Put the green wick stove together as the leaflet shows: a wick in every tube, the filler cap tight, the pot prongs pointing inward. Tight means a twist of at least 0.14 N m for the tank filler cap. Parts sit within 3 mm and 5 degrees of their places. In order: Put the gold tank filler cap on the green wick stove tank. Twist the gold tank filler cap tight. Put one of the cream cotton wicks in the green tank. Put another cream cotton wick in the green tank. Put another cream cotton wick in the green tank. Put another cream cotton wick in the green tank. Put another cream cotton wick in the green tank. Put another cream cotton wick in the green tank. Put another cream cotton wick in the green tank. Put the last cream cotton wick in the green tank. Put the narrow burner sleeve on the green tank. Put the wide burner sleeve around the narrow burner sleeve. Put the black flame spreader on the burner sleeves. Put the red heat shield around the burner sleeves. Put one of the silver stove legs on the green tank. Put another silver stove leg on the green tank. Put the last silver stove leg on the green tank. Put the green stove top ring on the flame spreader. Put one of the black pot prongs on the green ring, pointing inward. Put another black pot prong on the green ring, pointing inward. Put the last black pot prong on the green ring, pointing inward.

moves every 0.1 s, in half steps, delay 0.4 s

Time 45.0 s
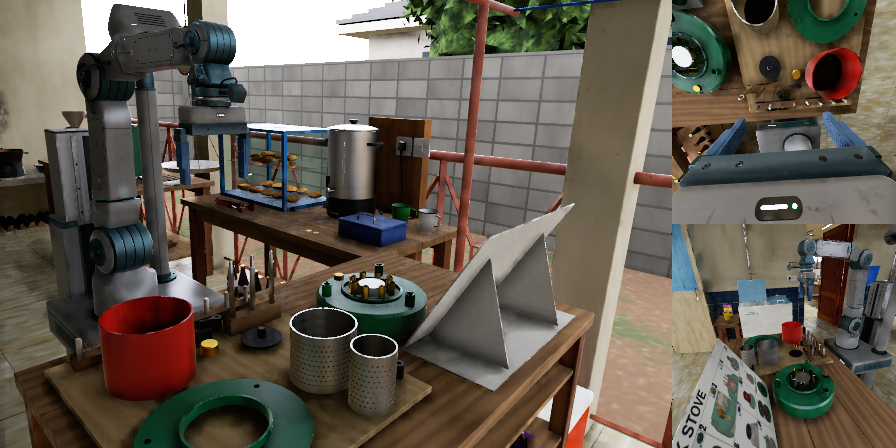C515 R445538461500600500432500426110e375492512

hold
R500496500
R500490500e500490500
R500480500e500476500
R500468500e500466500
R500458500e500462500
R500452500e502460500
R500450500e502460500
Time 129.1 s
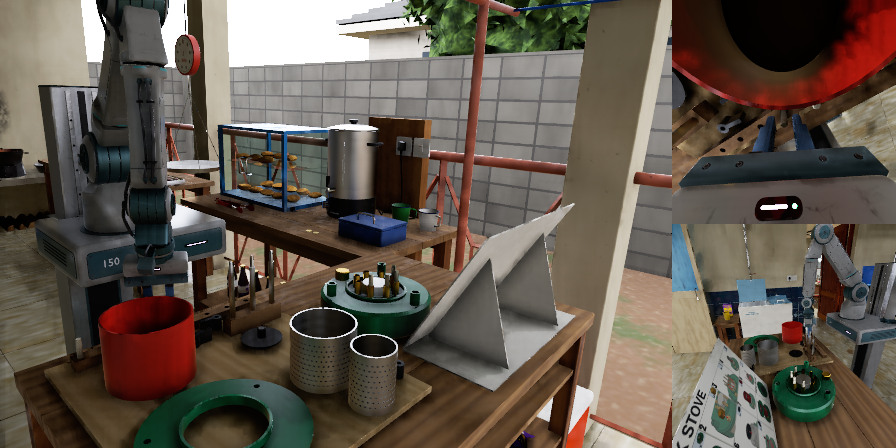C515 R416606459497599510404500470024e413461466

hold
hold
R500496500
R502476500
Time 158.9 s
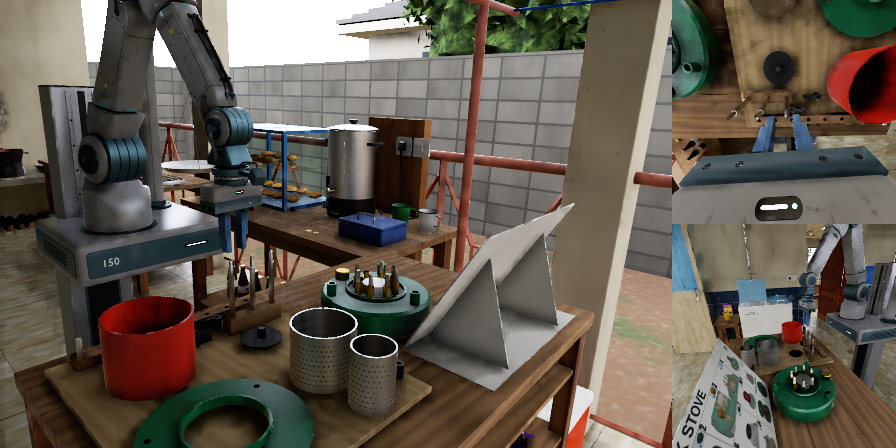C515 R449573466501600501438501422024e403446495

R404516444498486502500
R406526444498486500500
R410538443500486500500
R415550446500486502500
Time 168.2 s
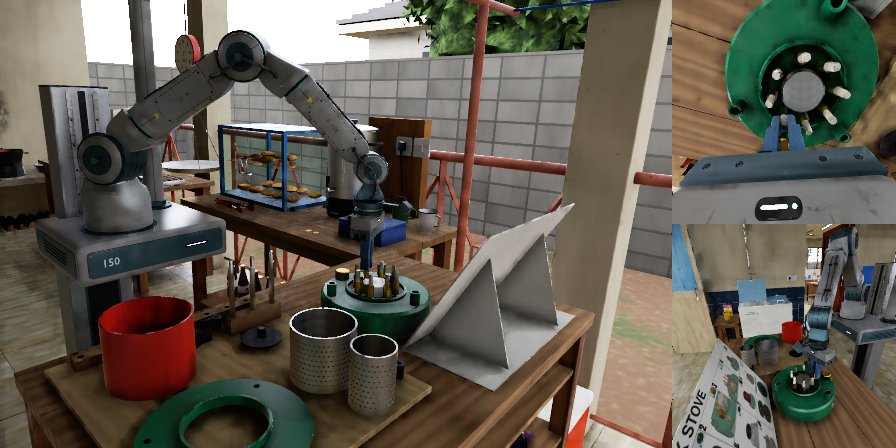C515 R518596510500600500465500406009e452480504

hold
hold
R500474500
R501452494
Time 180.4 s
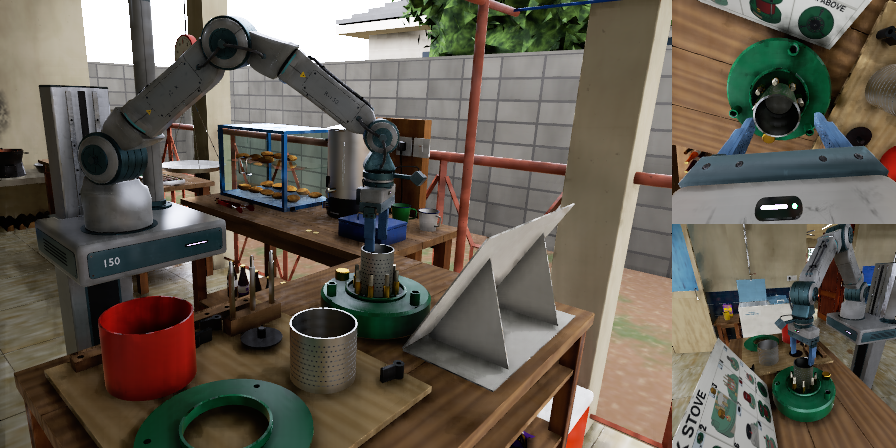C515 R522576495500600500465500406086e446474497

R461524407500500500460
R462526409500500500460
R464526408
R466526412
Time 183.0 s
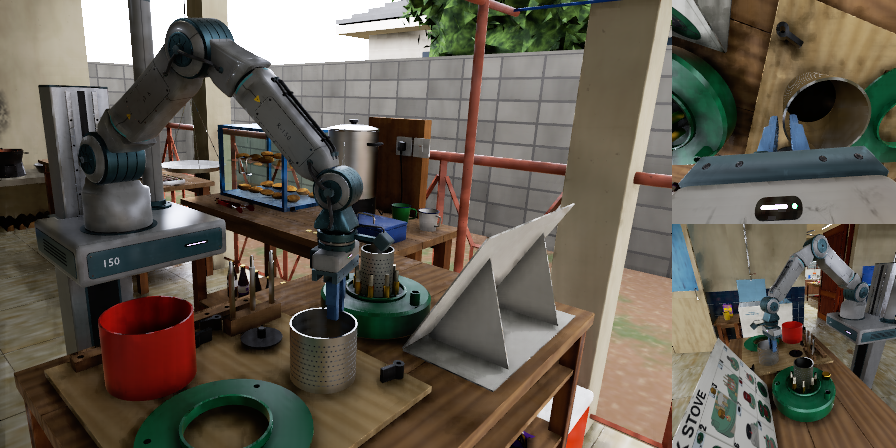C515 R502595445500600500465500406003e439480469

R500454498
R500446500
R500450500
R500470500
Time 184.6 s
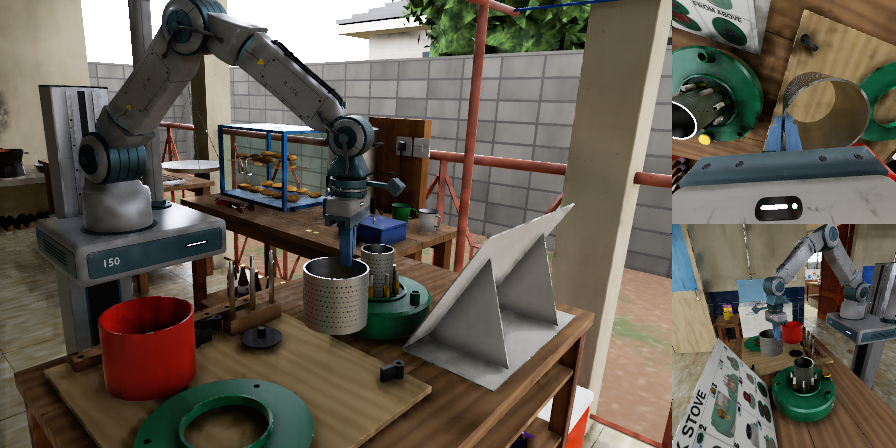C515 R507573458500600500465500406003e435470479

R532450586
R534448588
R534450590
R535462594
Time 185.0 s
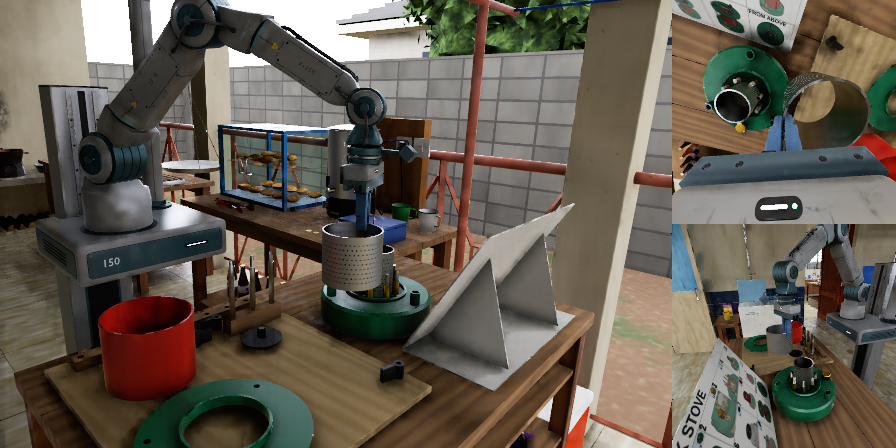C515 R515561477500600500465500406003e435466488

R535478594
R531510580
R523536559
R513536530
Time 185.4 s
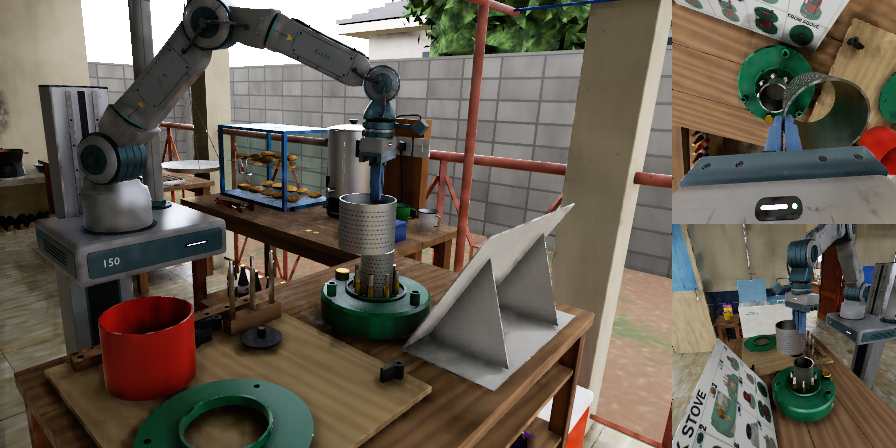C515 R522550497500600500465500406003e438466497

R504522510
R498510500
hold
hold
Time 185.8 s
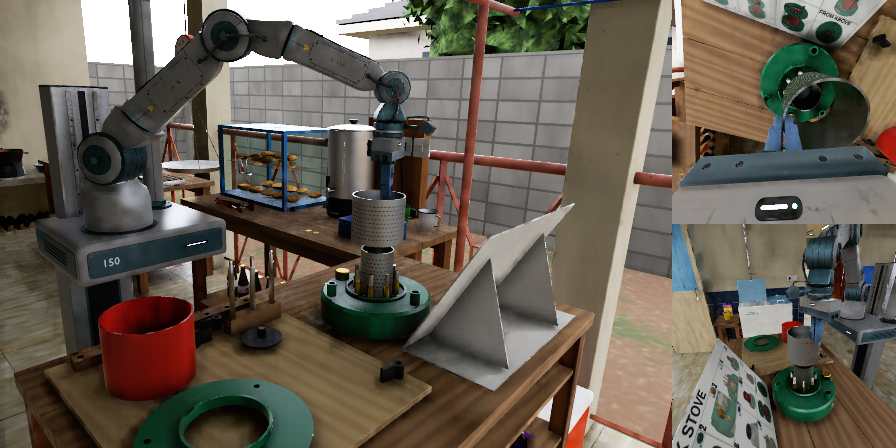C515 R528554512500600500465500406003e444470505

hold
hold
hold
R500516500e505506491
R500534498
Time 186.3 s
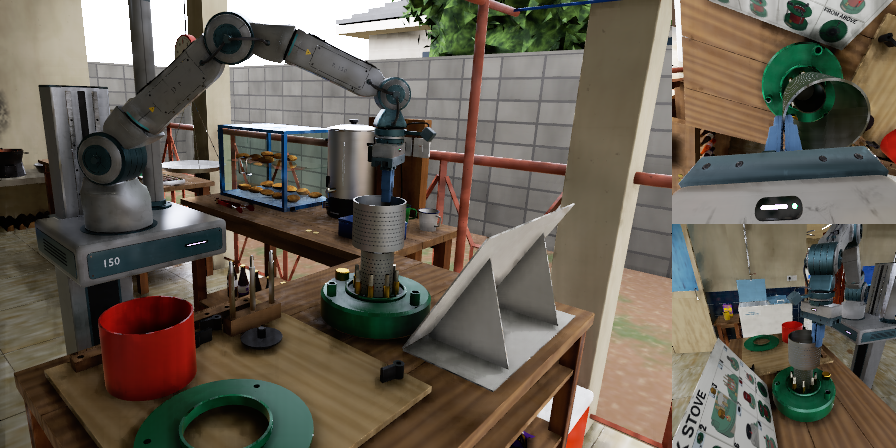C515 R528556513500600500465500406003e445471505

R499554496
R498562498
R498558500
R500544500
R500534500
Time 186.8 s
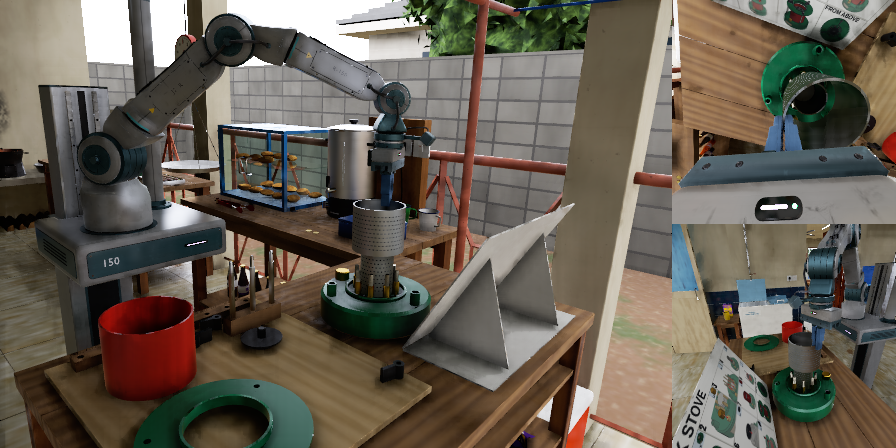C515 R529560512500600500465500406003e446473504

R500526498
R498522498
R498520498
R498512500
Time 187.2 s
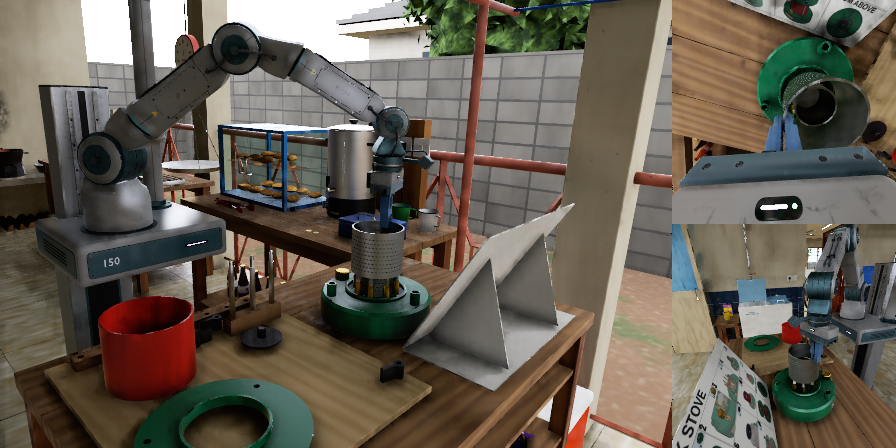C515 R528572512500600500465500406003e449477504

hold
R500498500
hold
hold
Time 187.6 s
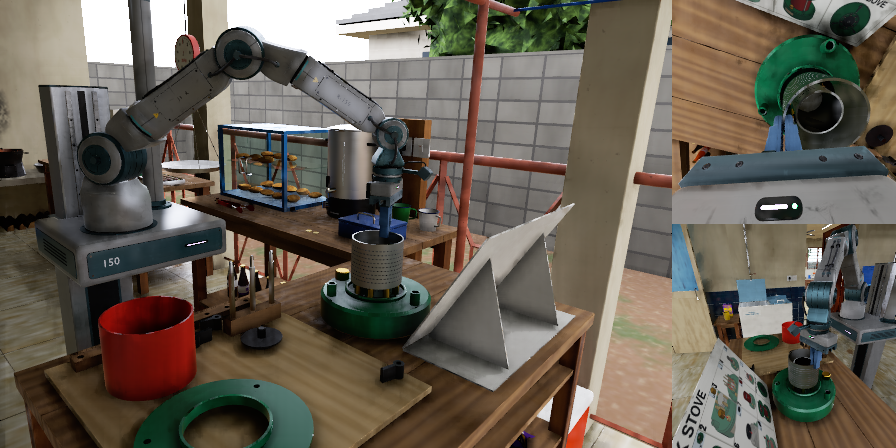C515 R528577512500600500465500406003e450479504

hold
R500512500
R500526500
R500530500
R498522500
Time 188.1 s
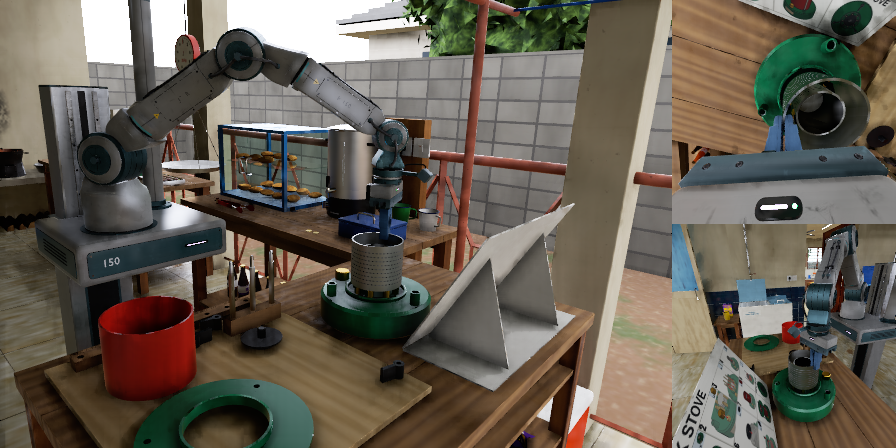C515 R528578512500600500465500406003e451479504

R498510500
R500504498500500500514
R500504498500500500506
hold
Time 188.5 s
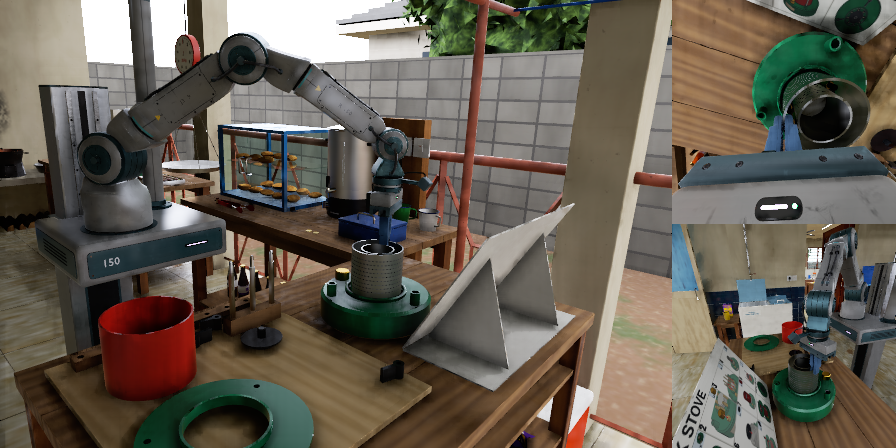C515 R528583512500600500465500406003e452481504

hold
hold
hold
hold
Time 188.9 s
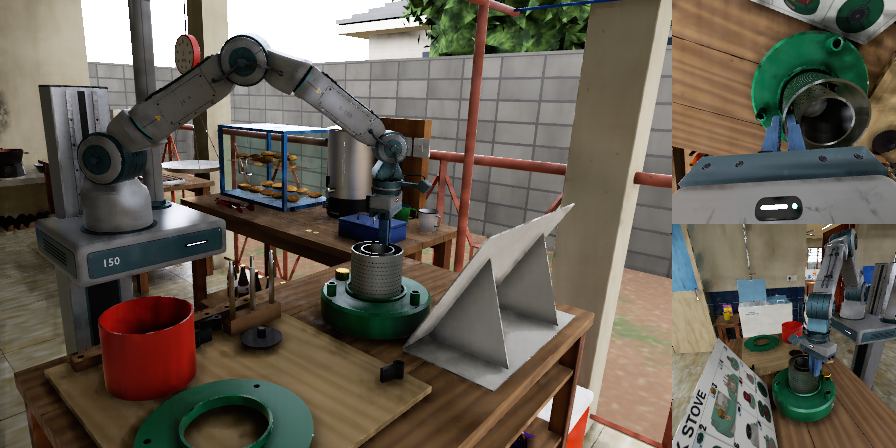C515 R528584512500600500465500406008e453482504

R500476500
R495452497
R472444476503500504500
R442454450504500510500
R425476433504500512500
R416500428504500512524
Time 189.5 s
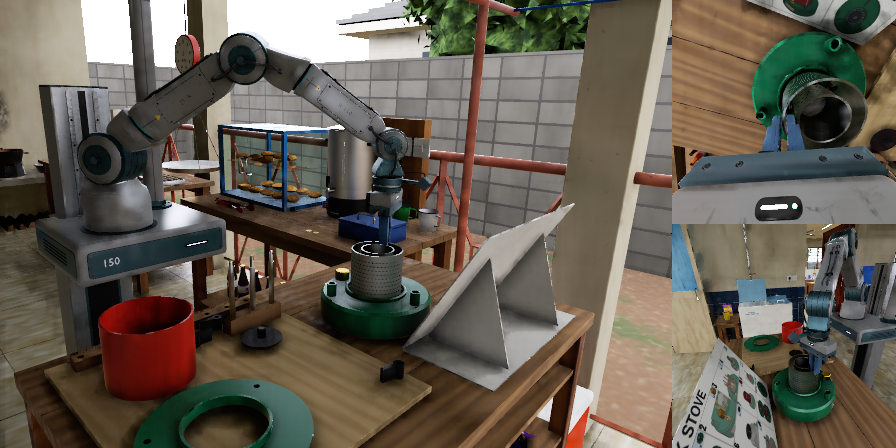C515 R529581512500600500465500406008e452481504

R414514426504500514500
R414518426504500514500
R414520426504500512500
R416522428504500512500
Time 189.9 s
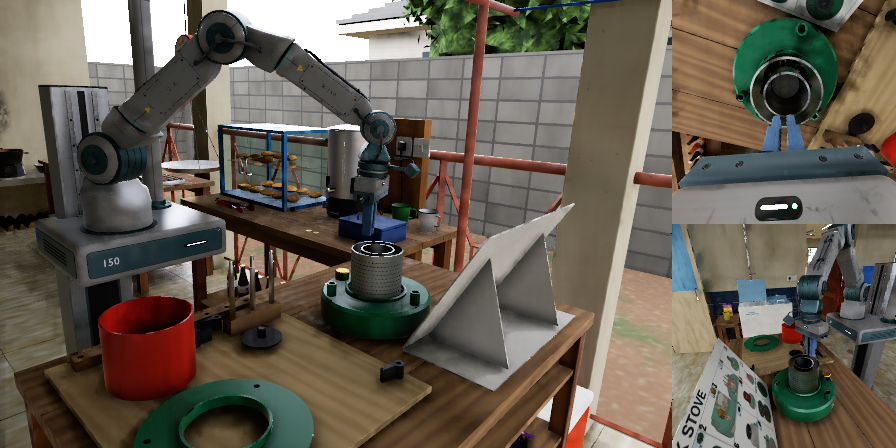C515 R516573501494600502465500406008e444472498

R418528430504500514500
R421536431504500514500
R421546433504500512500
R425554437504500512500
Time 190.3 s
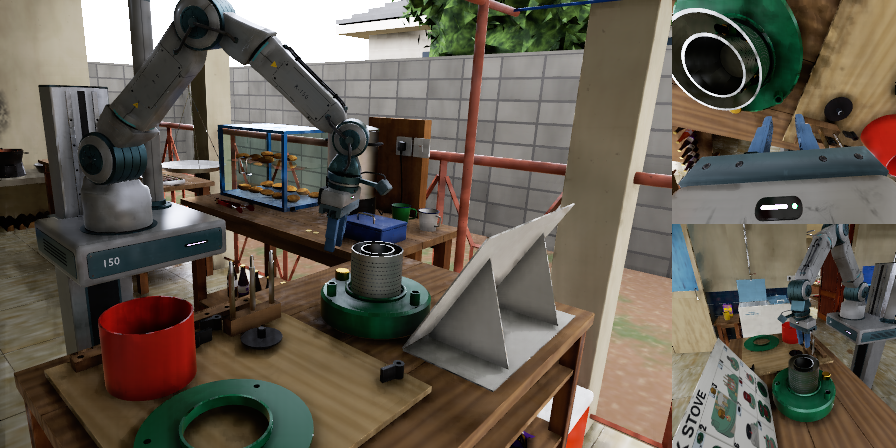C515 R497577486486599505465500406032e436466490

R432564442504500514500
R441572446504500512500
R449570455504500510500
R456558466503500508500
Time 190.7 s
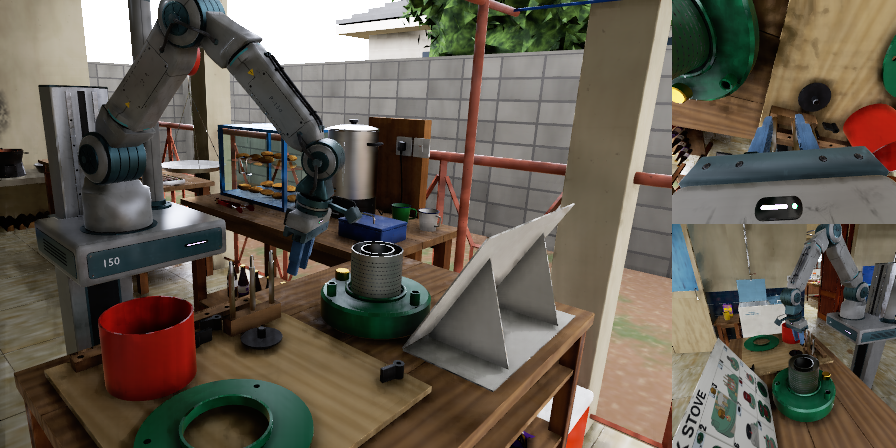C515 R479586471477597509465500406032e432466481

R475538480
R491520493
hold
R500502500
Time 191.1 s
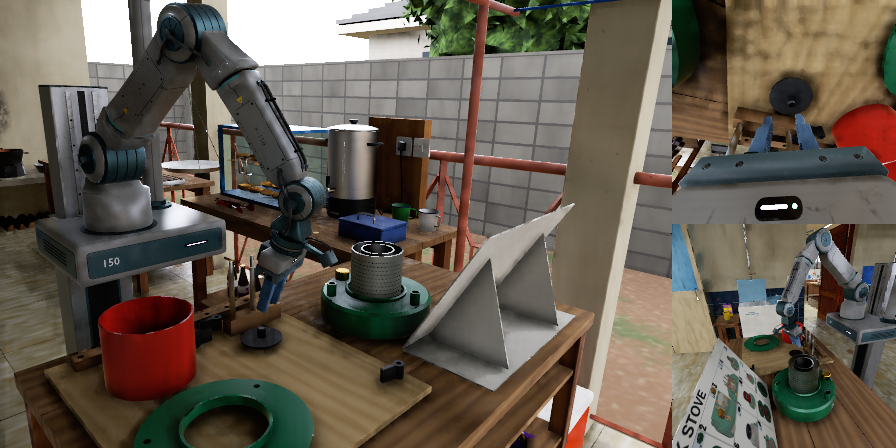C515 R467601461469594512465501406032e435474472

hold
hold
hold
R502514500
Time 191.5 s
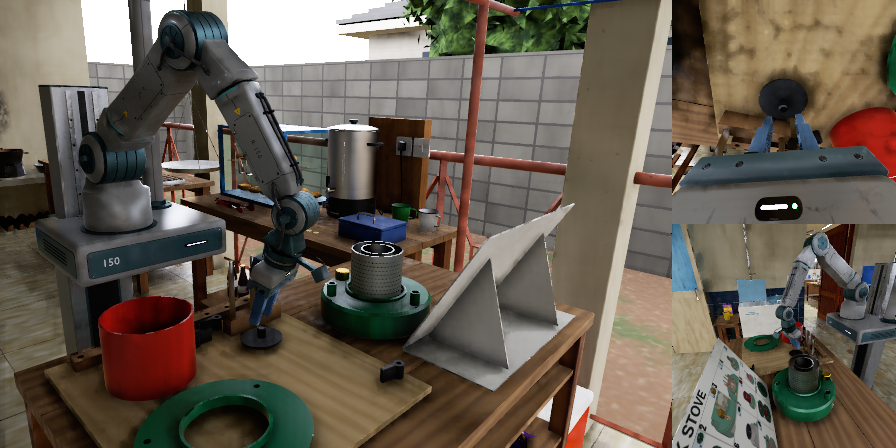C515 R464605459468594512465501406032e436477469

R504528499
R502536498
R500534498
R500522500
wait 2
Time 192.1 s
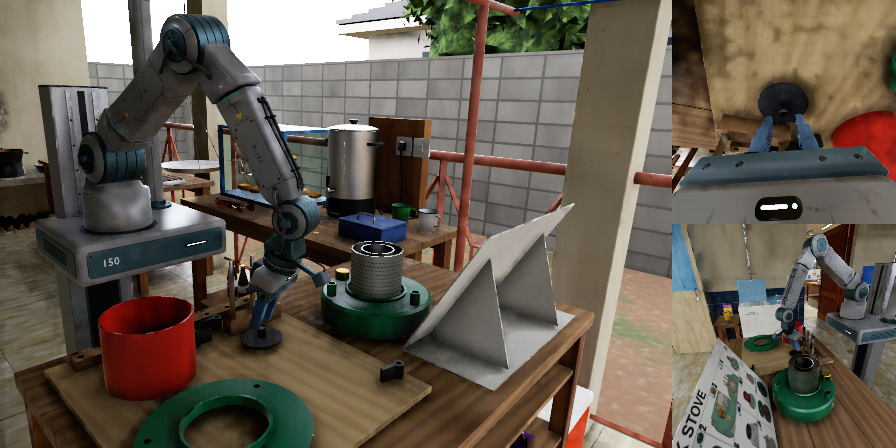C515 R465608459468594512465501406032e438479468

R498498500500500500479
hold
R500500500
hold
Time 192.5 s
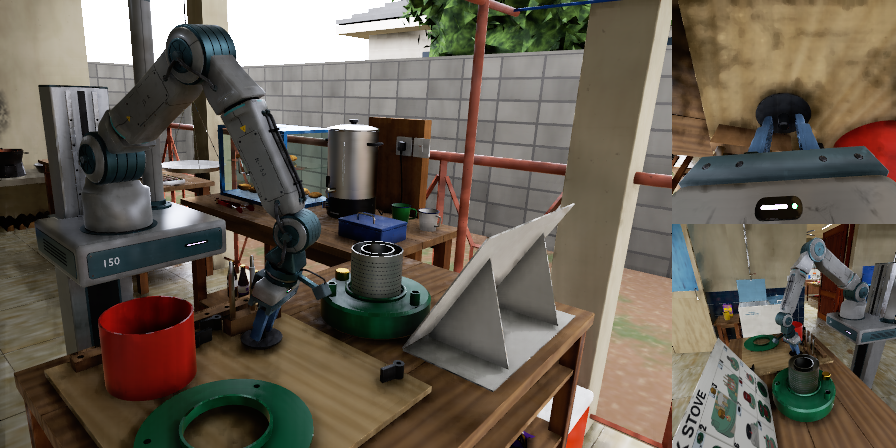C515 R465613459468594512465500406032e440483467

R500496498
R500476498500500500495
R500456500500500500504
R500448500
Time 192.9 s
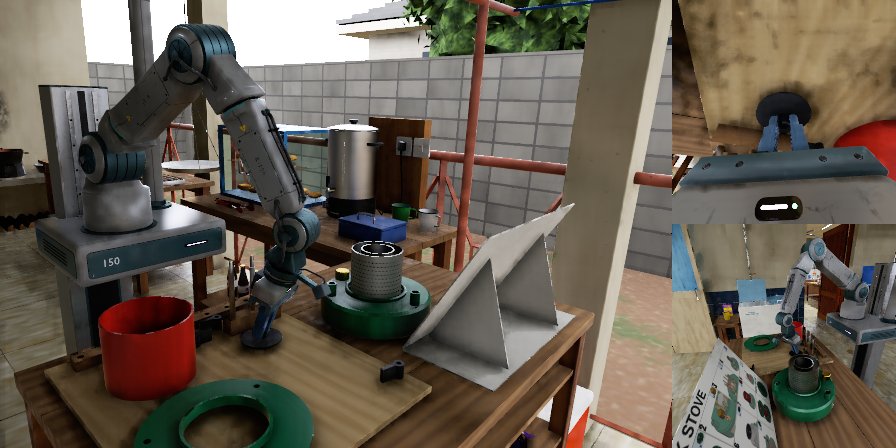C515 R465613459468594512465500406015e440483467

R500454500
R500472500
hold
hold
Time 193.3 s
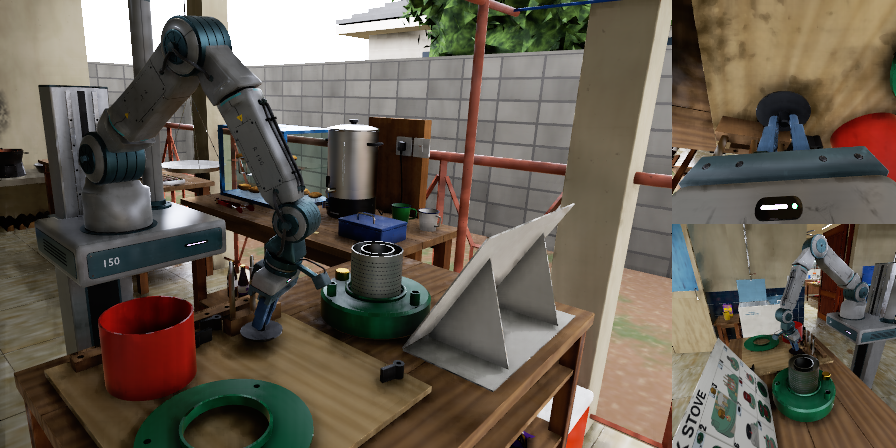C515 R465606459468594512465500406016e438479468

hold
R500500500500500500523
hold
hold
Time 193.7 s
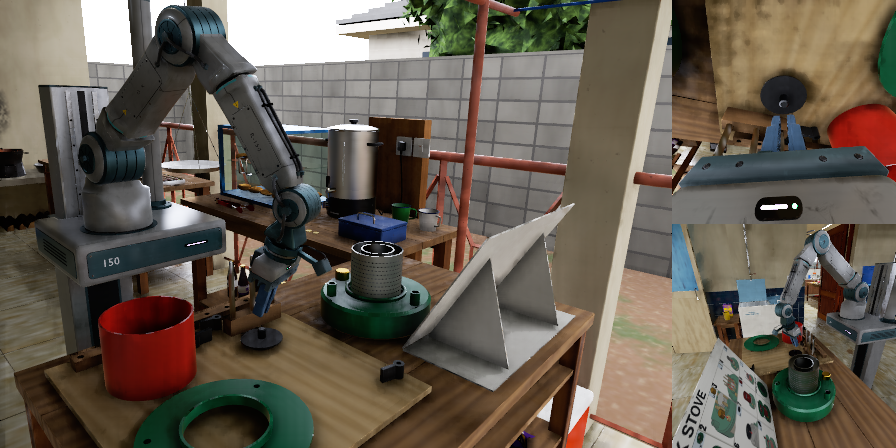C515 R465601458468594512465500406009e435475470

hold
hold
hold
R500526498
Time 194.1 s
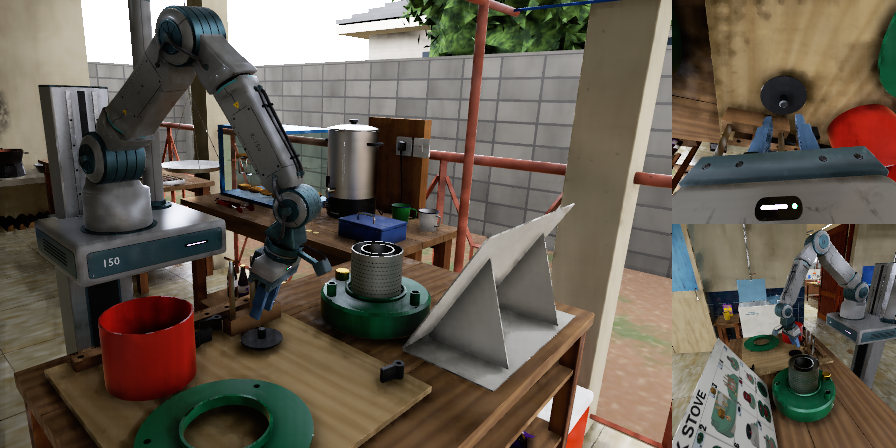C515 R465601458468594512465500406032e435475470

R500550498
R500554498
R500540500
R500522500
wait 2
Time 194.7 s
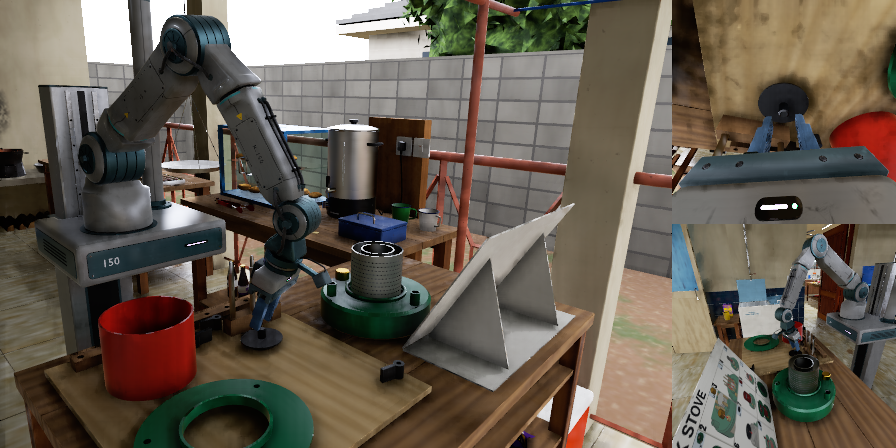C515 R465608458468594512465501406032e437479468

R500500500500500500478
hold
hold
hold
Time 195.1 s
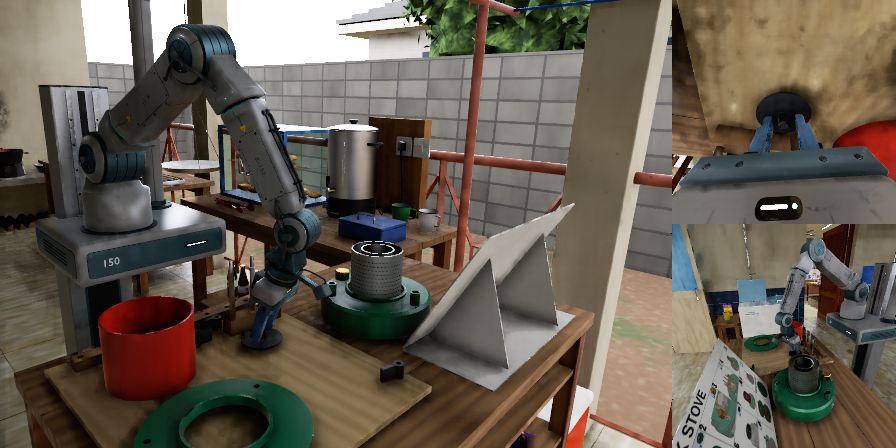C515 R465612458468594512465500406032e440483467

R500496500
R500476500500500500495
R500454500500500500504
R500446500
R500454500
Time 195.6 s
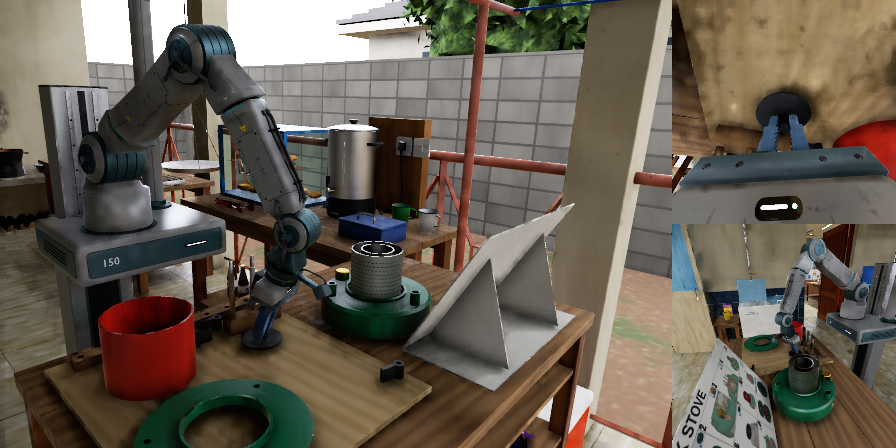C515 R465612458468594512465500406015e440483467

R500472500
hold
hold
hold
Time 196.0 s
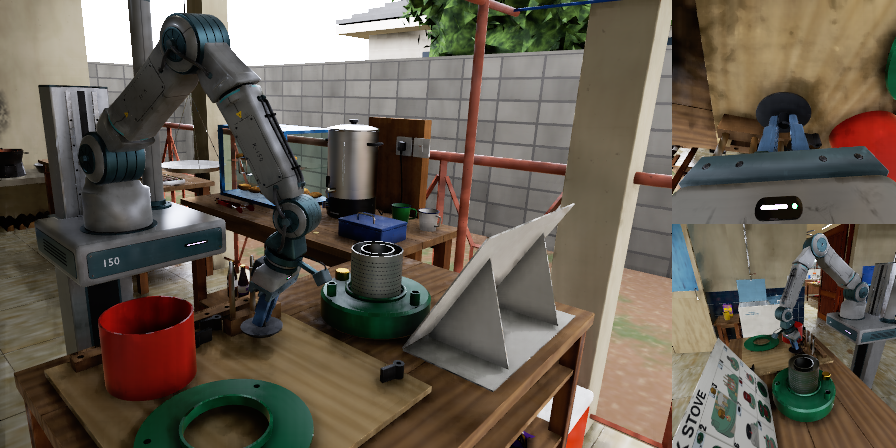C515 R465605458468594512465500406015e437477469

R512484510
R528466522
R546450535
R559440543
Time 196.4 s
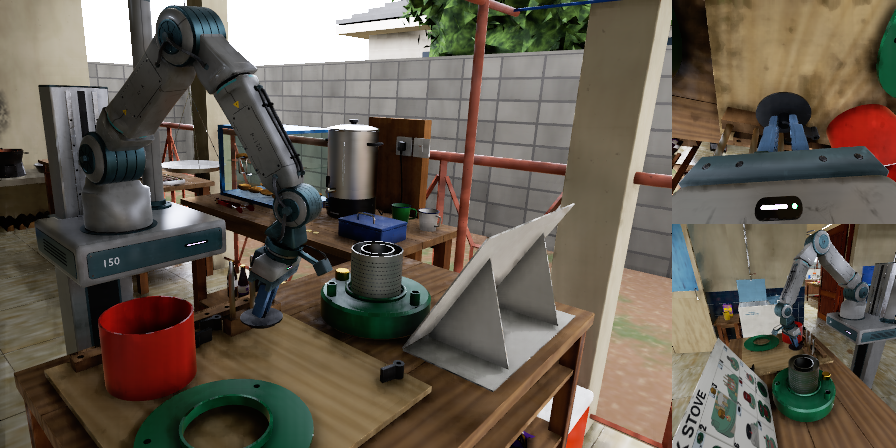C515 R465601458468594512465500406015e435475470

R566436548
R569436552e508494527
R571440554
R573444553
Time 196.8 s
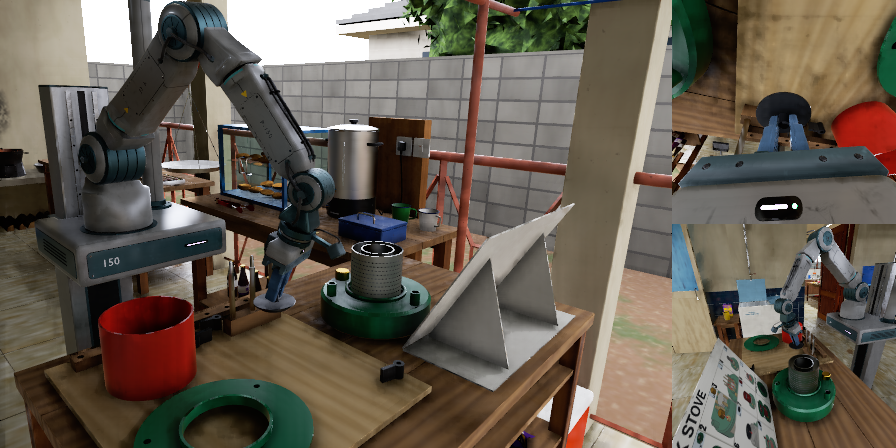C515 R473593464468594512465500406015e435473473

R573448555
R575450555
R578452557
R580458558
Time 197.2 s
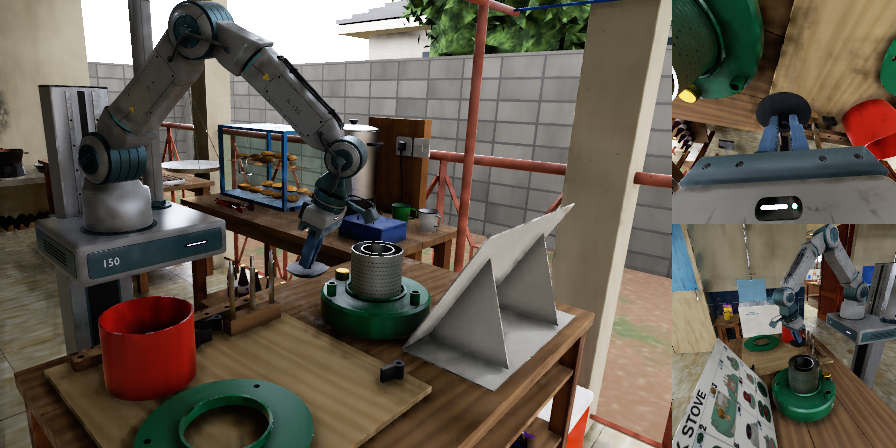C515 R488579475468594512465500406015e437471480

R580468560
R578482559
R566510548
R550536537
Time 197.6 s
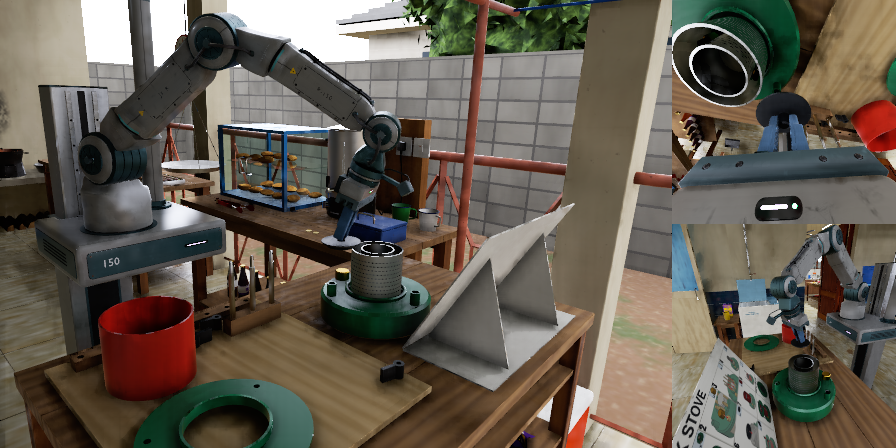C515 R505569487468594512465500406015e444475487

R527538518
R509524505
hold
R498502498
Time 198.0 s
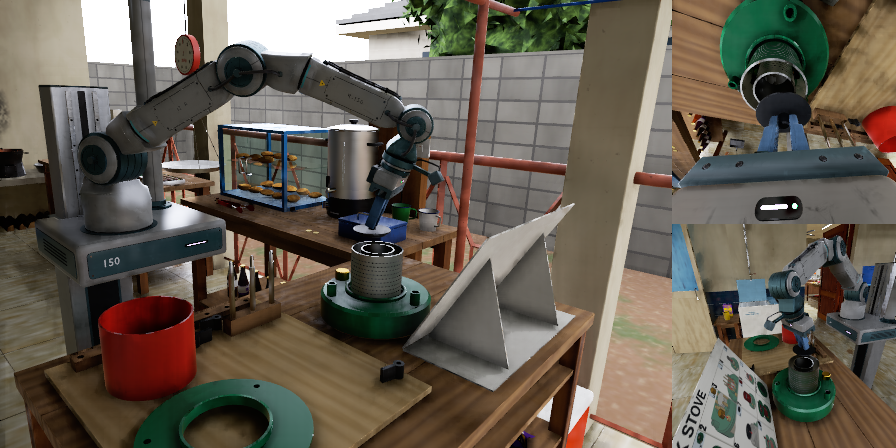C515 R521568498468594512465500406015e454487493

hold
hold
hold
R500512500
